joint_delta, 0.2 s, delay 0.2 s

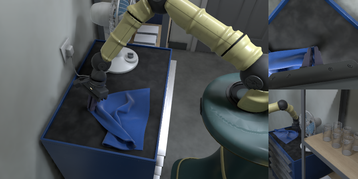R joints 32 69 39 92 -42 22 -35, 636 4 18, 22 32 -92, 83 -56 0, 9. Torso joints 806. Camera 335 539 780, 13 -66 -74, -98 -20 0

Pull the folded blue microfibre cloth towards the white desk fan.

R495496493511500492508497
